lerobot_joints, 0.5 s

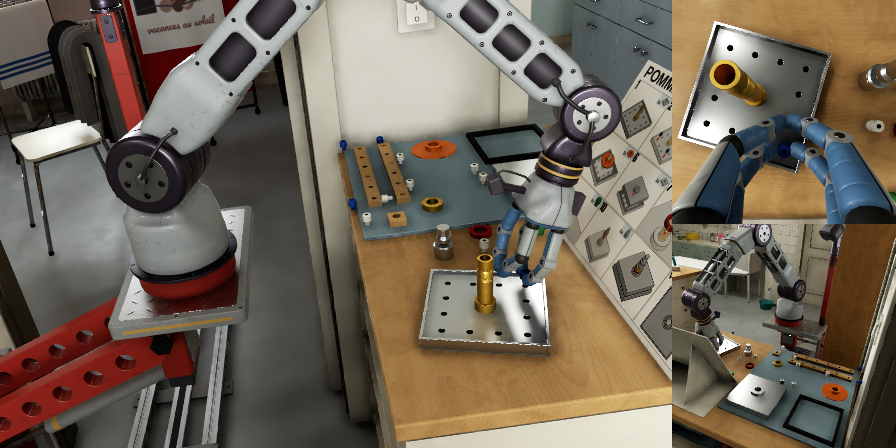R joints 15 42 93 -6 66 -102, 786 -155 44, -35 0 -94, -1 100 0, 0, tips 18 -4 146, 18 9 146, -18 14 147, -18 -14 147. Torso joints 403. Base. Camera 519 -952 600, 2 87 -48, 99 -8 -11
{"j1.pos": 14.7, "j2.pos": 41.6, "j3.pos": 92.6, "j4.pos": -5.8, "j5.pos": 65.7, "j6.pos": -101.7, "grip.pos": 0, "thumb_x.pos": 18.4, "thumb_y.pos": -4.4, "thumb_z.pos": 146.0, "index_x.pos": 18.4, "index_y.pos": 8.7, "index_z.pos": 146.2, "middle_x.pos": -18.4, "middle_y.pos": 14.0, "middle_z.pos": 146.7, "ring_x.pos": -18.4, "ring_y.pos": -14.3, "ring_z.pos": 146.6, "t1.pos": 402.9, "forward.pos": 0.0, "left.pos": 0.0, "turn_left.pos": 0.0}

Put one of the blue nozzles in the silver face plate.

{"j1.pos": 14.7, "j2.pos": 42.2, "j3.pos": 92.7, "j4.pos": -5.8, "j5.pos": 64.9, "j6.pos": -101.6, "grip.pos": 0, "thumb_x.pos": 18.4, "thumb_y.pos": -1.7, "thumb_z.pos": 144.5, "index_x.pos": 18.4, "index_y.pos": 4.8, "index_z.pos": 144.7, "middle_x.pos": -18.4, "middle_y.pos": 8.2, "middle_z.pos": 145.1, "ring_x.pos": -18.4, "ring_y.pos": -8.3, "ring_z.pos": 144.8, "t1.pos": 402.9, "forward.pos": 0.0, "left.pos": 0.1, "turn_left.pos": 0.0}
